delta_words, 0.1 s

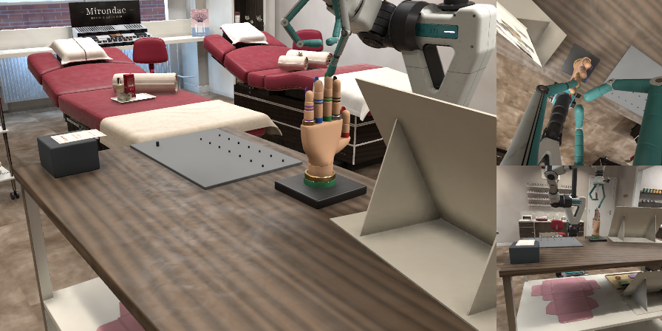R 152 162 1045, 1 100 0, -57 1 82, 15, tips 0 -10 204, 13 8 146, -14 8 146. Base. Camera 1285, -1 33 94, 100 2 0

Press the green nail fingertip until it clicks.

R left 10 up 3 near 7 tipaway 0 close 3t500506497i500500500m500500500 B500500500
